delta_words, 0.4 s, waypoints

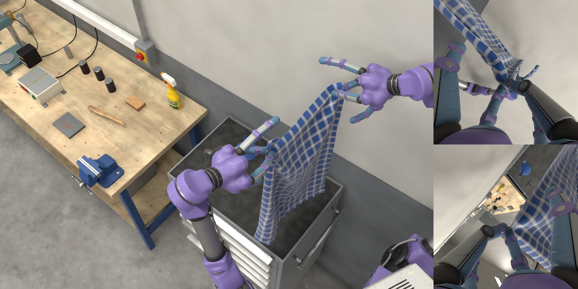R 315 961 889, -62 61 49, -63 -1 -78, 0, tips 0 -8 181, 115 0 177, -1 9 183, -115 0 177. L 67 951 656, 76 29 58, -62 5 78, 1, tips 0 9 181, 116 0 177, -1 -12 183, -116 0 177. Camera 1640, -6 81 59, 100 7 0

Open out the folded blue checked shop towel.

R right 0 tipaway 0t500517490i501500499m500473485r500500500 L right 0 close 1t500484490i501500500m501527484r499500500
